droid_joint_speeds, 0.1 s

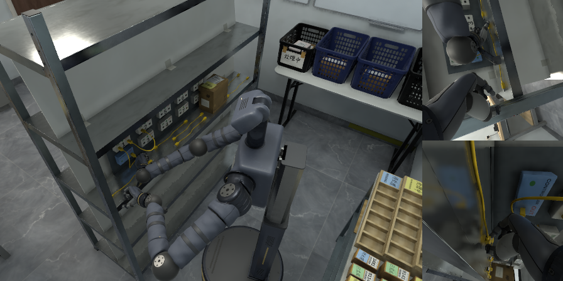R joints 56 -12 -67 39 -17 -104 45, 624 -103 16, -17 -80 -58, 95 -29 12, 7, tips 15 31 124, 15 62 126, 6 44 74, -10 40 66, -22 40 59. L joints 57 58 -81 116 7 -44 5, 587 212 79, 74 35 -57, -43 90 0, 13, tips 15 -27 124, 15 -67 126, 6 -44 74, -10 -40 66, -21 -39 60. Torso joints 755. Base. Camera -26 844 1266, 21 -68 -70, -95 -30 1

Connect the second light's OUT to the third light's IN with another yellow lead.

[0.00, 0.00, 0.00, 0.00, 0.00, 0.00, 0.00, 0.99, 0.000, 0.010, 0.000, 0.010, -0.005, 0.000, 0.000, 0.000, 0.000, 0.000, 0.000, 0.000, 0.000, 0.000, 0.000, 0.00, 0.00, 0.00, 0.00, 0.00, 0.00, 0.00, 0.86, 0.000, 0.000, 0.000, 0.000, 0.000, 0.000, 0.000, 0.000, 0.000, 0.000, 0.000, 0.000, 0.000, 0.000, 0.000, 0.000, 0.000, 0.000, 0.00]
